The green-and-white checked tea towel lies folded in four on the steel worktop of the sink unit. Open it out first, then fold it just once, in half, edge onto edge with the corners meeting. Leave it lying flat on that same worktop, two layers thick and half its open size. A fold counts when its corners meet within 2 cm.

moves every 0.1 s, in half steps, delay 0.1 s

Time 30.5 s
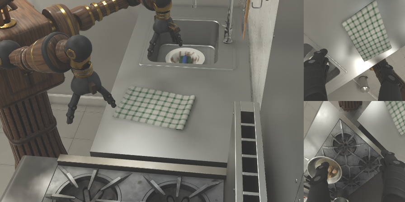C539 R441707496500600500581500559126t500425645i523574647m500574647r477574647e371678537 L504732624500600500419500441126t500576645i523426647m500426647r477426647e470705696

hold
R500496500e500498500 L500496500e500496500
R500488500e500490500 L500488500e500490500
R498478499e500478500 L500478500e500480500
R497468501e500468500 L498468499e500470500
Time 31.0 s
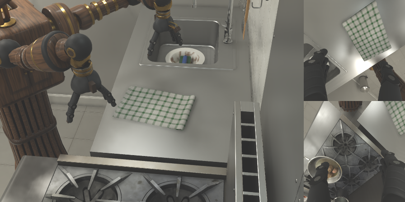C539 R441706496500600500581500559126t500425645i523574647m500574647r477574647e371677537 L504730624500600500419500441126t500576645i523426647m500426647r477426647e470704696

R497458501e501466498 L497458501e497450503
R500450500e503468497 L497450501e489420507
R500446500e501462498 L500446500e487412506
R498450499e500454500 L500448500e493434502
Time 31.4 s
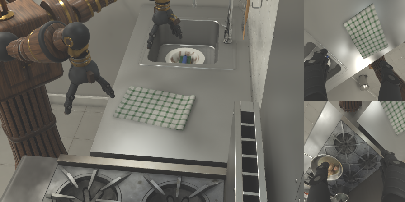C539 R441696496500600500581500559126t500425645i523574647m500574647r477574647e371670537 L504720624500600500419500441126t500576645i523426647m500426647r477426647e469692697

R500456500e500456500 L500454500e500460500
R502456501e500456500 L500456500e500458500
R502454501e500456500 L500456500e500456500
R500454500e500456500 L500456500e500460500
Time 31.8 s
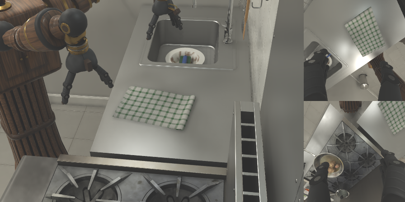C539 R441685497500600500581500559126t500425645i523574647m500574647r477574647e371660537 L504710624500600500419500441126t500576645i523426647m500426647r477426647e468679697

R498456499e500458500 L498456499e502462501
R500454500e500456500 L498454499e498452499
R500454500e500458500 L498454499e500454500
R500454500e500456500 L500454500e500454500
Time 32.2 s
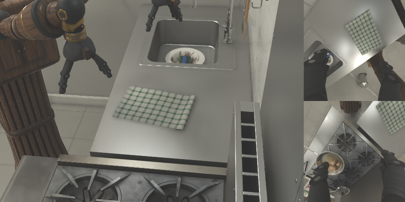C539 R441675497500600500581500559126t500425645i523574647m500574647r477574647e371650537 L504700624500600500419500441126t500576645i523426647m500426647r477426647e468669697

R500454500e500456500 L500454500e500454500
R500454500e500456500 L499456502e500458500
R500454500e500458500 L499456502e500460500
R501454498e500458500 L500456500e500458500
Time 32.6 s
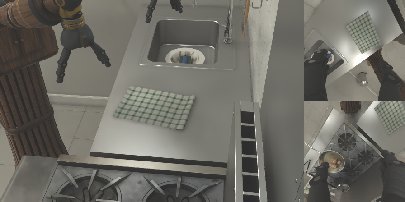C539 R441665497500600500581500559126t500425645i523574647m500574647r477574647e371640537 L504690624500600500419500441126t500576645i523426647m500426647r477426647e468659697

R500456500e500458500 L498456499e500460500
R500462500e500460500 L498462499e507482498
R500472500e499454504 L500472500e513510492
R502482501e497466503 L500482500e508508494
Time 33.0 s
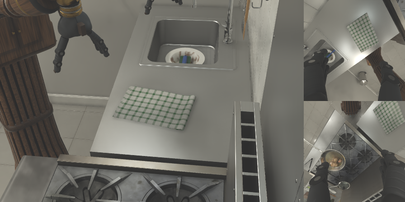C539 R441657496500600500581500559126t500425645i523574647m500574647r477574647e372630537 L504681624500600500419500441126t500576645i523426647m500426647r477426647e469652697

Re499488502 Le501496498
hold
hold
hold
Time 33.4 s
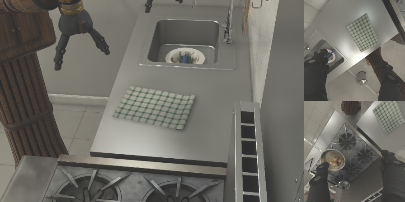C539 R442655496500600500581500559126t500425645i523574647m500574647r477574647e372626537 L504680624500600500419500441126t500576645i523426647m500426647r477426647e470653696

hold
R494496504 L496496507e510538489
R498496506 L496498505e513548485
L499504496497502501500e500500500
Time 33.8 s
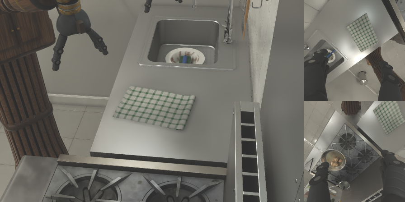C539 R440655496500600500581500559126t500425645i523574647m500574647r477574647e371625537 L503679623500600500419500441126t500576645i523426647m500426647r477426647e471656695

L500510487497504503500e490462511
L495514484494504504500e494472506
Re498496499 L490518480492506506500e509530490
L486524472489508507500e506516494
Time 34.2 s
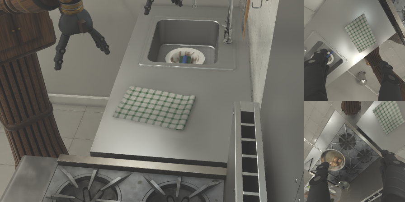C539 R441655497500600500581500559126t500425645i523574647m500574647r477574647e372627537 L503682621497600497418496443126t500576645i523426647m500426647r477426647e470653696

R501498498 L487528462486510510500e516562476
L486532460486510512500e516570476
L484538453483510513500e506532489
L477540453483510513500e499510504
